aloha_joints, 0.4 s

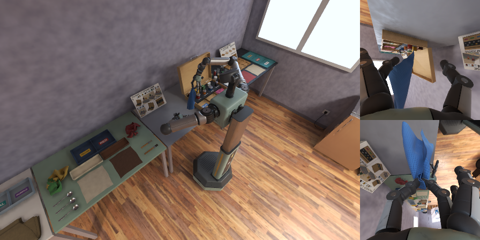R joints 112 37 -94 104 -70 28 -15, 520 -57 472, 0 42 -91, -100 -1 0, 0, tips 0 -7 145, 23 78 145, 0 6 148, -23 78 145. L joints 78 68 -124 117 6 1 -30, 494 154 210, 46 -72 -52, 85 53 2, 90, tips 0 54 145, 23 -102 129, 0 -53 147, -23 -103 129. Torso joints 891. Base. Camera -470 998 1618, 49 -42 -76, -66 -75 -1
[1.354, 1.189, -2.168, 2.036, 0.105, 0.011, -0.515, 0.71, 0.000, 0.054, 0.145, 0.023, -0.102, 0.129, 0.000, -0.053, 0.147, -0.023, -0.103, 0.129, 1.958, 0.649, -1.636, 1.811, -1.223, 0.489, -0.269, 0.00, 0.000, -0.007, 0.145, 0.023, 0.078, 0.145, 0.000, 0.006, 0.148, -0.023, 0.078, 0.145, 0.891, 0.000, 0.000, 0.000]

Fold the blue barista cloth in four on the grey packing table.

[1.060, 1.044, -2.136, 1.930, 0.561, -0.008, -0.607, 0.64, 0.000, 0.049, 0.145, 0.023, -0.102, 0.128, 0.000, -0.047, 0.147, -0.023, -0.103, 0.129, 1.958, 0.650, -1.636, 1.811, -1.223, 0.490, -0.269, 0.00, 0.000, 0.015, 0.132, 0.023, 0.078, 0.145, 0.000, -0.028, 0.125, -0.023, 0.078, 0.145, 0.891, 0.000, 0.000, 0.000]
